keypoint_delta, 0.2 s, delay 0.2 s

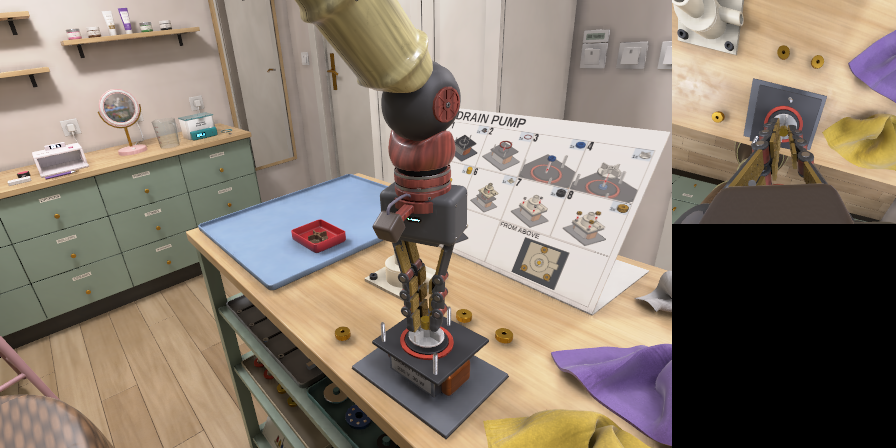R 83 362 473, 1 100 0, 83 0 -56, 13. Camera 466, -4 42 91, 99 11 0

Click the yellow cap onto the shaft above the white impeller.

R499497500491501508512501493
